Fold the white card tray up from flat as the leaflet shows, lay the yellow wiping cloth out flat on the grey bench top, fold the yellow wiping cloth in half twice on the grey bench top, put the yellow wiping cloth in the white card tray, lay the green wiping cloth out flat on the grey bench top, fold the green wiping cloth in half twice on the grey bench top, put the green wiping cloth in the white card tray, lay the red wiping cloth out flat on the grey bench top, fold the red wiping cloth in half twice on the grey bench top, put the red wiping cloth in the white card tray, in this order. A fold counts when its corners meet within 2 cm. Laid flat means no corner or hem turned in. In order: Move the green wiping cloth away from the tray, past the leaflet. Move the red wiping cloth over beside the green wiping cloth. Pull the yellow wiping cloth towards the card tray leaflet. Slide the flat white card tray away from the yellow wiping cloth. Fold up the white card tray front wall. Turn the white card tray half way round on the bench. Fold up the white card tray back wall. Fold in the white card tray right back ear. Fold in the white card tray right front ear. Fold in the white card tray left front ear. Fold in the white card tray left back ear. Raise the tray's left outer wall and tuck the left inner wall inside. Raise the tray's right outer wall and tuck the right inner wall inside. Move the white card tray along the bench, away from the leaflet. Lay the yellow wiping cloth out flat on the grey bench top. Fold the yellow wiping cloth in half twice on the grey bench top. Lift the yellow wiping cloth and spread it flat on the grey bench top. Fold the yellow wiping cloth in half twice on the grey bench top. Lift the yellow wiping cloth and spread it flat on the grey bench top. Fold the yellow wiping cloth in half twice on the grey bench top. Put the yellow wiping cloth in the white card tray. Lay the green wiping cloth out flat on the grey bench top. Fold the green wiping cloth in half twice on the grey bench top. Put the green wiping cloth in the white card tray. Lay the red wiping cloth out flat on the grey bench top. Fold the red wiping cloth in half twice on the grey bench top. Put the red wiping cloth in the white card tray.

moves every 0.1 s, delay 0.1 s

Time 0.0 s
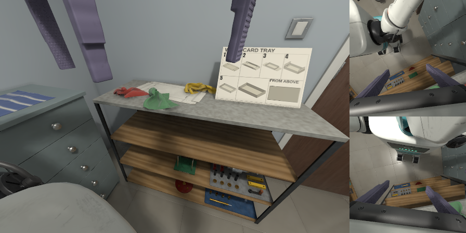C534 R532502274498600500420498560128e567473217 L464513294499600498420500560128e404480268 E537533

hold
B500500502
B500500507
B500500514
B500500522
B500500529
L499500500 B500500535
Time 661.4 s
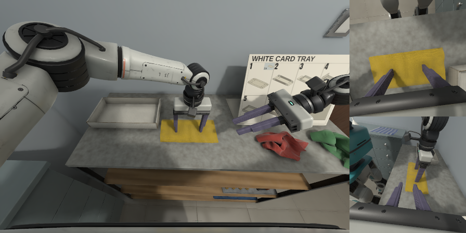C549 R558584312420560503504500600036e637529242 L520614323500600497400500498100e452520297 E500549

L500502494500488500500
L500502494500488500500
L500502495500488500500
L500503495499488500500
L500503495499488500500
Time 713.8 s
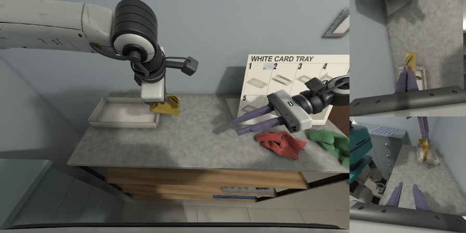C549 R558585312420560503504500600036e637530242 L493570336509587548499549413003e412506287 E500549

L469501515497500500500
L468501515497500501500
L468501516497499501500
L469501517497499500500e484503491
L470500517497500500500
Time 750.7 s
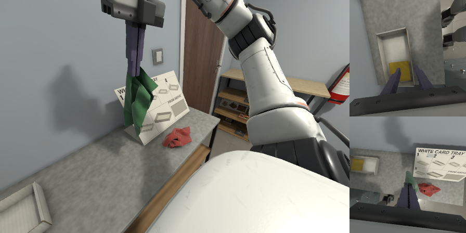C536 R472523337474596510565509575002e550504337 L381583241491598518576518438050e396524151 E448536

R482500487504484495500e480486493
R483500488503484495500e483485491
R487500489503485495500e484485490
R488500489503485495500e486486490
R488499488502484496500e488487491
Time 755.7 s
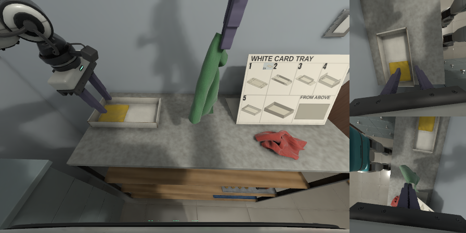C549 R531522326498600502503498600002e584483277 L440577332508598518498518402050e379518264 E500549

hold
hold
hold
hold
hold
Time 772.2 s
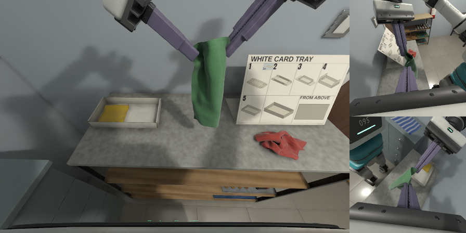C549 R532524322443582497461476589002e611493268 L517526323579561500499501400002e400505280 E500549

R501501499491514505500 L498498500500500502500
R500501499491514504500 L498498500500500502500
R500501499491514504500 L498497500500500502500
R500500499492514505500 L498497500
R500500499492514505500e508502490 L498498500500500502500
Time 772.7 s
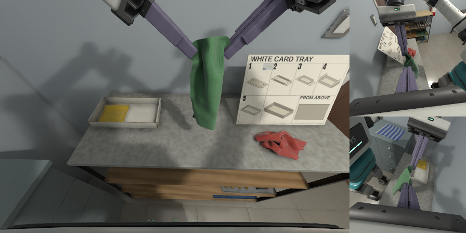C549 R532525321436577500488490599002e615496264 L516525323577564500499501400002e401503280 E500549

R500501499492513505500 L498498500
R500500499495508503500
hold
R500500500
hold
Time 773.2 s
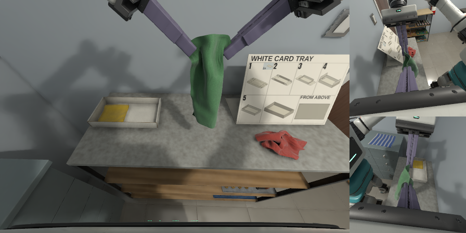C549 R532525321432573503504499600002e619497261 L515524323576565500499501400002e402502280 E500549

hold
hold
hold
hold
hold
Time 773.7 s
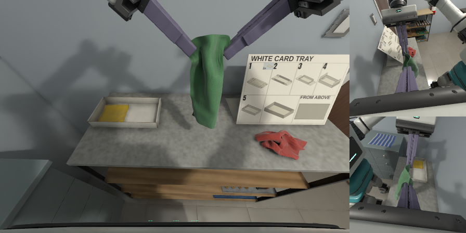C549 R532525321432573503503499600002e619497261 L515524323576565500499501400002e402502280 E500549

hold
hold
hold
hold
hold
R500500500500500500518
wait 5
R500500500500500500520
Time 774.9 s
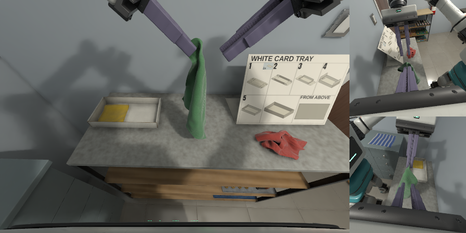C549 R532525321432573503503499600020e618497261 L515524323576565500499501400002e402502280 E500549

hold
hold
hold
R502498500 L499500500500500503500
R507495500500500502500 L497500500500500507500
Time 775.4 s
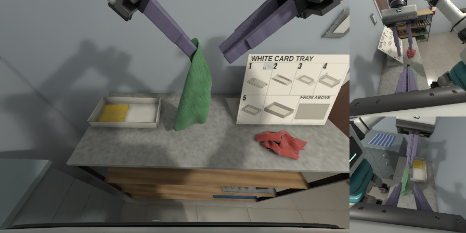C549 R532525321432573503503499600040e619497261 L515524323576565500499500400002e402502280 E500549

R513491499500500503505 L495499500500500509500
R519488499500500503500 L494498500501500510500
R521487500500500503500 L493498500501500510500
R519489500500500503500 L492499500500500510500
R515494500500500504500 L493500500500500510500
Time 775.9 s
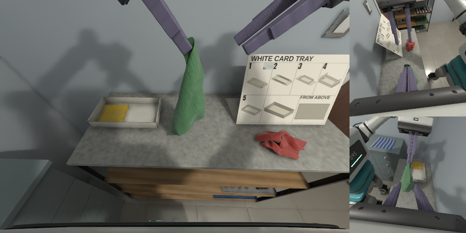C549 R541520321428569503504499600045e622499258 L512524323564577500499501400002e407496280 E500549

R511498500500500505500 L495500500500500511500
R509501499500500506500 L495500500500500511500
R507504499500500506500 L496499500500500510500
R506506499500500506500 L496499499501500510500e516486497
R506508498500500506500 L495499499501500511500
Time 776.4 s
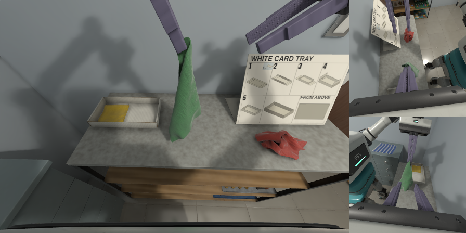C549 R547520321421562503504499600045e626504255 L509524323548588500499500400002e416490280 E500549

R506511497500500506500 L495499499500500511500
R506513498500500506500 L495499500500500510500
R506516498500500506500 L495500500500500510500
R506517498500500506500e507512491 L495500499501500510500
R506519497500500506500 L495499498501500510500
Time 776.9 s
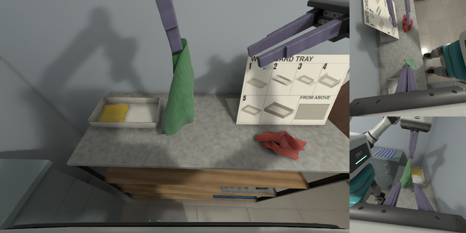C549 R550527319415552503504500600045e631512251 L506525322530595500499501400002e425484279 E500549

R505521496500500506500 L495499498500500511500
R504525495500500506500 L495500498500500511500
R504528496500500506500 L496500498500500510500
R503530496500500506500 L496499498500500510500
R502532496500500506500 L496499498500500510500
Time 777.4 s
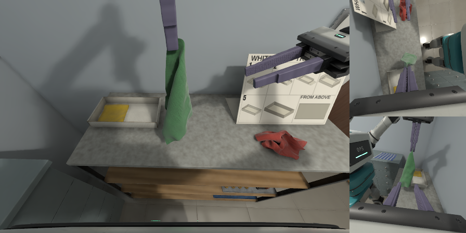C549 R553540317409542504504500600045e635521246 L503524321511599500498501400002e435481277 E500549

R501535496500500506500 L496500498501500511500
R501539496500500506500 L496500498501500511500
R501532497500500504500 L497499499500500508500
R501516499500500502500e500500500
hold
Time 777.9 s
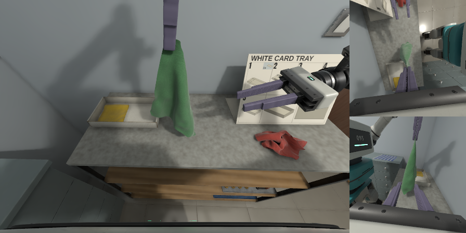C549 R553558315406533503504500600045e637528243 L501525320494600501498501400002e445479276 E500549

R499499500
hold
hold
hold
R500500500
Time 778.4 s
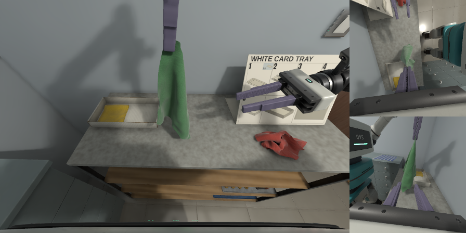C549 R553559315405532503504500600045e637528243 L501525320494600501498501400002e445479276 E500549

hold
hold
hold
hold
hold
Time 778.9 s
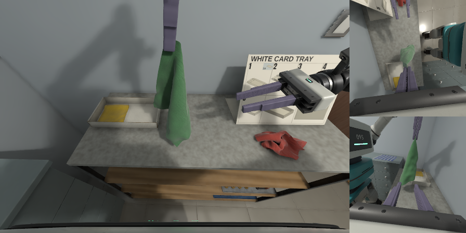C549 R553559315405533503504500600045e637528243 L501525320494600501498501400002e445479276 E500549

hold
hold
hold
hold
hold
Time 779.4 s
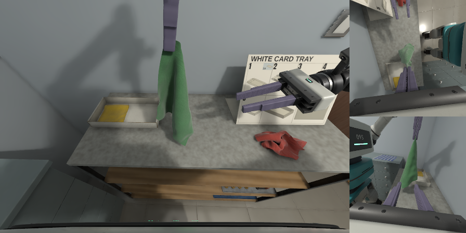C549 R553559315406533503504500600045e637528243 L501525320494600501498501400002e445479276 E500549

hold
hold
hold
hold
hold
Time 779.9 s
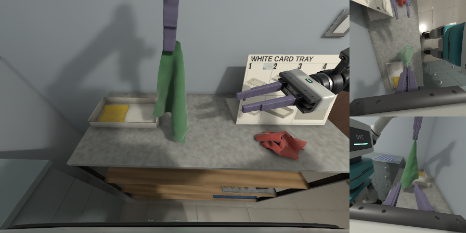C549 R553559315406533503504500600045e637528243 L501525320494600501498501400002e445479276 E500549

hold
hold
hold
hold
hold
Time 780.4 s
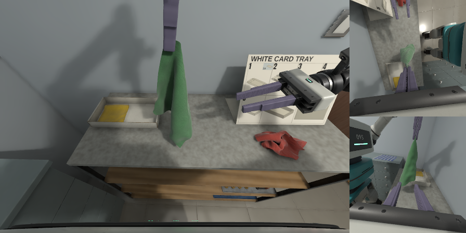C549 R553559315406533503504500600045e637528243 L501525320494600501498501400002e445479276 E500549

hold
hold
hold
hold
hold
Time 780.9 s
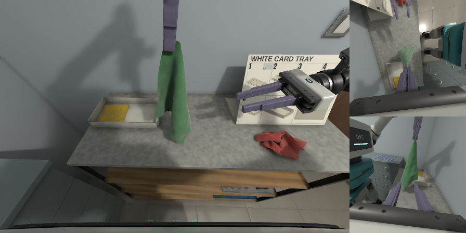C549 R553559315406533503504500600045e637528243 L501525320494600501498501400002e445479276 E500549

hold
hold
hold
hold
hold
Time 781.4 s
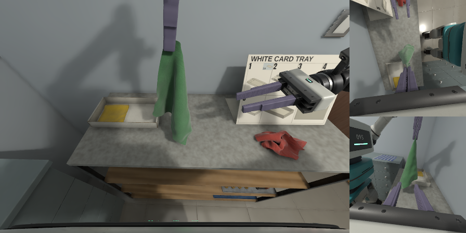C549 R553559315406533503504500600045e637528243 L501525320494600501498501400002e445479276 E500549

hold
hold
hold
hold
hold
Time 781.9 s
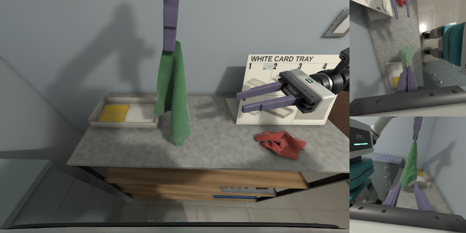C549 R553559315406533503504500600045e637528243 L501525320494600501498501400002e445479276 E500549

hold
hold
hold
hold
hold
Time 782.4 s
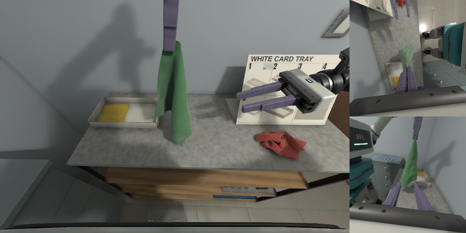C549 R553559315406533503504500600045e637528243 L501525320494600501498501400002e445479276 E500549

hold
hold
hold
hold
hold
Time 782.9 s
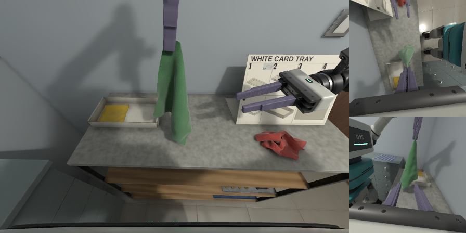C549 R553559315406533503504500600045e637528243 L501525320494600501498501400002e445479276 E500549

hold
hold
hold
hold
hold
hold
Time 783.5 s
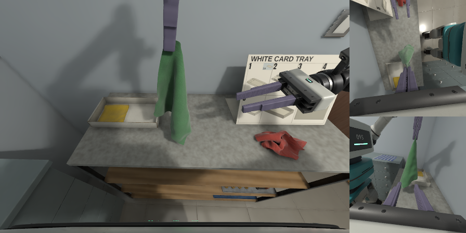C549 R553559315406533503504500600045e637528243 L501525320494600501498501400002e445479276 E500549

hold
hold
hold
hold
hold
